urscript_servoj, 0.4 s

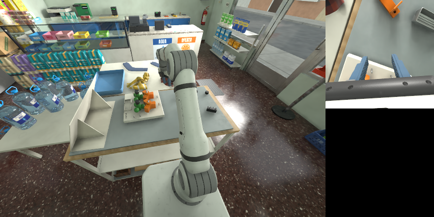R joints -1 42 69 -9 71 64, 706 -28 171, -4 -16 -99, -87 -49 11, 51. Torso joints 509. Base. Camera 2 136 678, 66 -12 -74, -18 -98 0
servoj([-0.0102, 0.7337, 1.2089, -0.1651, 1.2425, 1.1180])
rq_move(137)
set_torso([0.509])
set_base([0.000, 0.000, 0.0000])

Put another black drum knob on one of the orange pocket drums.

servoj([0.0928, 0.7616, 1.1835, -0.2529, 1.2357, 0.3997])
set_base([0.000, 0.000, 0.0006])
